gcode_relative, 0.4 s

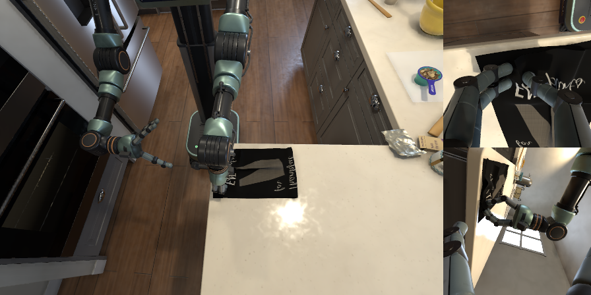R 575 -12 1030, 3 100 -8, -33 9 94, 126, tips 0 -78 144, 12 104 128, -12 103 128. L 645 175 936, -1 0 -100, -99 16 1, 13, tips 0 16 146, 12 -14 147, -12 -15 147. Camera 859 242 1586, -47 -11 -88, -6 99 -9

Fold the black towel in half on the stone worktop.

T2 G91 G1 X-0.1 Y0.4 Z-6.1 A0.0 B0.0 C0.0 S12.8
